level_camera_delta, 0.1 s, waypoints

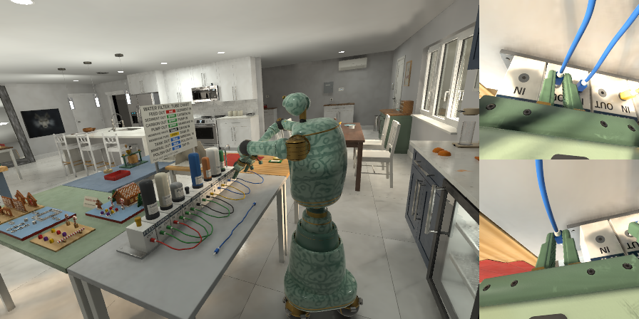R 3 573 1702, -45 87 20, -42 0 -91, 13. L -85 582 1589, -45 87 21, -42 0 -91, 13. Base. Camera 654, -2 27 96, 100 8 0

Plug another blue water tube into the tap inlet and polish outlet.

R500500500500501500487 L493500504500500500487 B500500500
